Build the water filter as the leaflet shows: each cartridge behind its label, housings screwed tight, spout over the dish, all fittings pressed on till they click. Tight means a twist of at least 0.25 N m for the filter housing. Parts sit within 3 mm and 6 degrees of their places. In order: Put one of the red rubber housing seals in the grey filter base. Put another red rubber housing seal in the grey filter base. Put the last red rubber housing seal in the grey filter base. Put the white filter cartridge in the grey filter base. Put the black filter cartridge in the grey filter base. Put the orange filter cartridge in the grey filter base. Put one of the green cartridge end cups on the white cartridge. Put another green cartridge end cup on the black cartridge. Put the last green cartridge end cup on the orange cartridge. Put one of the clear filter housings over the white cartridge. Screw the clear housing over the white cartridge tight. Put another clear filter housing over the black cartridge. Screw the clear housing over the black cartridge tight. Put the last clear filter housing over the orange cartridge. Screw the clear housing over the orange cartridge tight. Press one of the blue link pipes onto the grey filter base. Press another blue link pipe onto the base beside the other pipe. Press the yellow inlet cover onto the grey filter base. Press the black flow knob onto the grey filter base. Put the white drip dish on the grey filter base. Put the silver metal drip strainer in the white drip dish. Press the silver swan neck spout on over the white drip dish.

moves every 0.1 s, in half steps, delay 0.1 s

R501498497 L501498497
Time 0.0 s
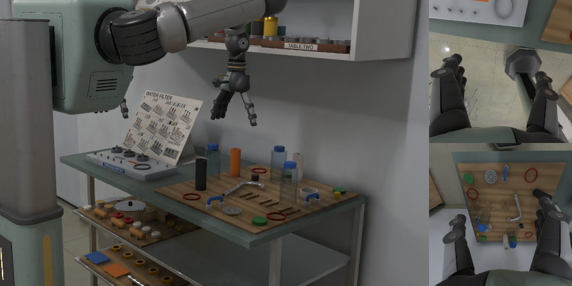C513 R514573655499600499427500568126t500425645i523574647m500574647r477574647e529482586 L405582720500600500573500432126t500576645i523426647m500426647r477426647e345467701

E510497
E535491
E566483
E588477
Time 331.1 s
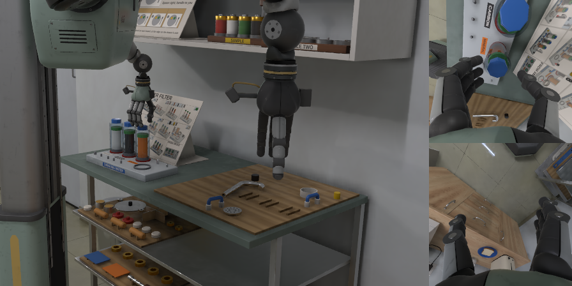C513 R526559482499600500503500600126t500425645i523574647m500574647r477574647e480458434 L425600772499600504552497585059t500539645i523462647m500462647r477462647e415512698

L520492490518504516500t500499500i500501500m500501500r500501500
L524498478521504518500t500491498i500505499m500505499r500505499
L530500465524506518500t500499500i500501500m500502500r500502500e469564448
L536502447527508517500t500496500i500505500m500505500r500505500e466568438
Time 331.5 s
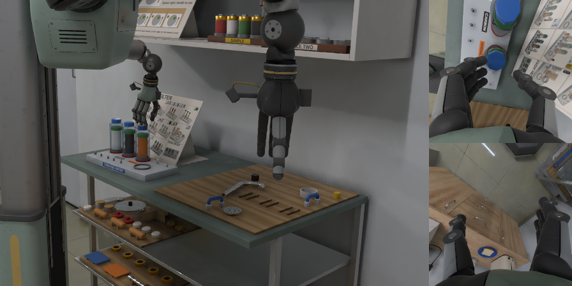C513 R526559482499600500503500600126t500425645i523574647m500574647r477574647e480458434 L430598769487597519556492583044t500531644i523469646m500469646r477469646e408523690

L541502431530510520500i500501500m500501500r500501500e465564433
L547500405530516520500t500486497i500507499m500507499r500507499e461558427
L552496384531522518500t500500501i500501500m500502500r500502500e462562413
L550494373527528514500t500496500i500502500m500503500r500503500e460560399
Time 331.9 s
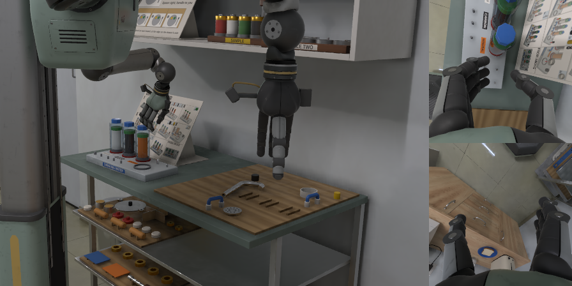C513 R526559482499600500503500600126t500425645i523574647m500574647r477574647e480458434 L440599753476588542566483573033t500525644i523474646m500474646r477474646e400536676

L547492371521532512500t500504502i500499501m500500501r500499501e447532412
L546492372513540509500e433486456
L546496372506548509500e433446508
L549504378500554510500e451414558
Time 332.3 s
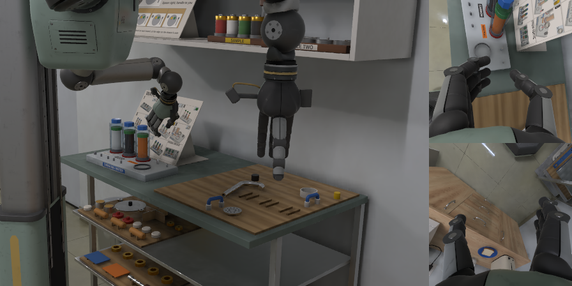C513 R526559482499600500503500600126t500425645i523574647m500574647r477574647e480458434 L451597725483579559584480551034t500527645i523474647m500474647r477474647e388543659

L552514380496560509500t500501500e486390601
L556524382489564512500e533396625
L559532387485564514500e577418615
L565538394480564518500e591458586
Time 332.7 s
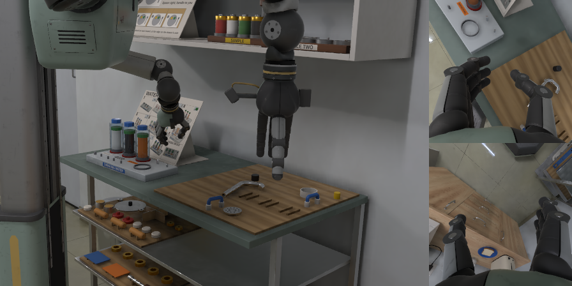C513 R526559482499600500503500600126t500425645i523574647m500574647r477574647e480458434 L463601698503580560599489510035t500527645i523473647m500474647r477474647e385522678

L567544401478564521500e586504545
L574546405474566523500
L577546408470566525500e580566489
L577546410466564527500
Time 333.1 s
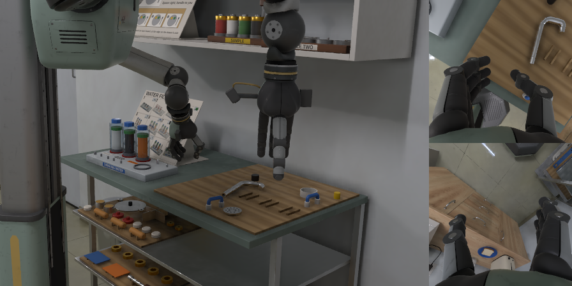C513 R526559482499600500503500600126t500425645i523574647m500574647r477574647e480458434 L477609679514589544595500469035t500528645i523473647m500474647r477474647e404521690

L578546413463562527500e611546497
L569544422465556524500e616520507
L557540435470548520500e604504506
L541538451475536517500e583504498
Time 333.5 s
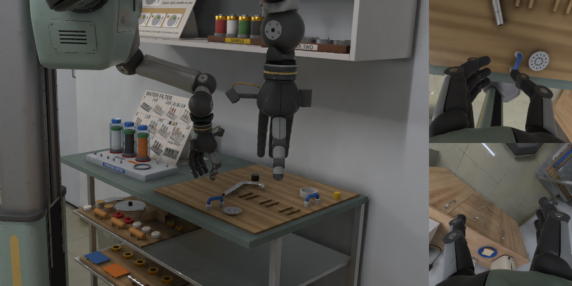C513 R526559482499600500503500600126t500425645i523574647m500574647r477574647e480458434 L494621657508599512568504427035t500528645i523474647m500474647r477474647e425532688

L524534470483522513500e555512488
L512524484491512509500e532514486
hold
hold
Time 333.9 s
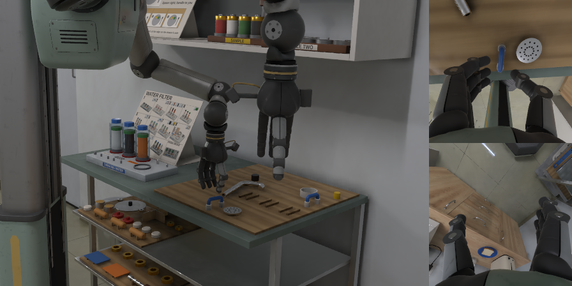C513 R526559482499600500503500600126t500425645i523574647m500574647r477574647e480458434 L499628650500600501556501417035t500528645i523474647m500474647r477474647e438534686

L499500502
hold
hold
hold
hold
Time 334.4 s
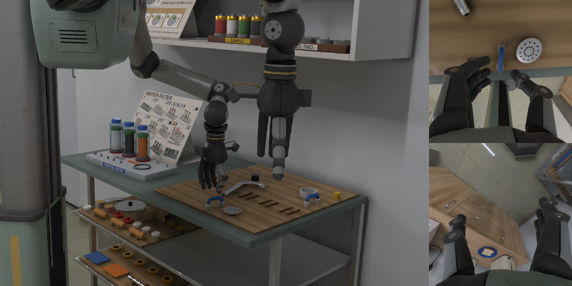C513 R526559482499600500503500600126t500425645i523574647m500574647r477574647e480458434 L499628651500600501556501417035t500528645i523474647m500474647r477474647e439535686

hold
L497500500
L496502502
hold
L499500502
hold
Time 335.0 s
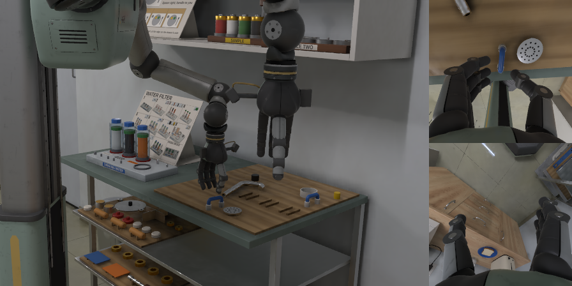C513 R526559482499600500503500600126t500425645i523574647m500574647r477574647e480458434 L499628651500600501556501417035t500528645i523474647m500474647r477474647e438534686

L498500499
hold
L502514501
L506530505498500499500
